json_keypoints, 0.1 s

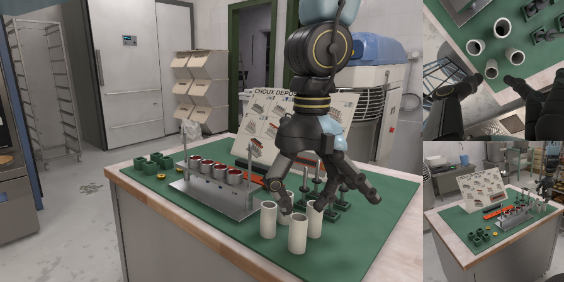R 454 -137 1016, 0 0 -100, 70 -71 0, 43, tips 0 -35 176, 30 124 157, 0 32 178, -30 125 157. Camera -15 -260 1277, 78 56 -28, 58 -82 -2
{"arm": {"points": [453.9, -136.8, 1136.1, 432.2, -114.5, 1016.0, 476.6, -159.8, 1016.3], "thumb": [0.0, -34.5, 175.5], "index": [30.3, 124.4, 157.1], "middle": [0.0, 32.2, 177.7], "ring": [-30.3, 124.6, 157.1]}}

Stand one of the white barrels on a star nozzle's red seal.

{"arm": {"points": [453.8, -132.9, 1130.0, 432.1, -111.3, 1009.7, 476.5, -157.3, 1010.4], "thumb": [0.0, -34.4, 175.6], "index": [30.3, 125.3, 156.1], "middle": [0.0, 32.6, 177.8], "ring": [-30.3, 125.1, 157.1]}}
